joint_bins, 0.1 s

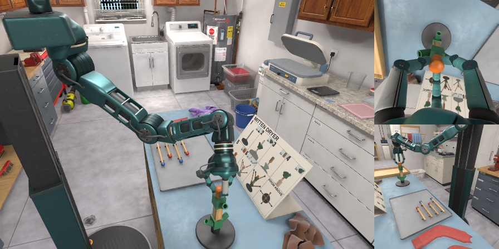R joints 50 49 66 -36 -96 -123, 393 -468 244, 0 1 -100, 46 89 1, 28, tips 0 -22 152, 19 11 152, -19 11 152. Torso joints 806. Base. Camera 7 -872 834, 45 73 -52, 85 -52 1

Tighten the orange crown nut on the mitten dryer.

128 136 111 123 118 155 22 128 128 128 128 128 128 128 128 128 128 128 128 128
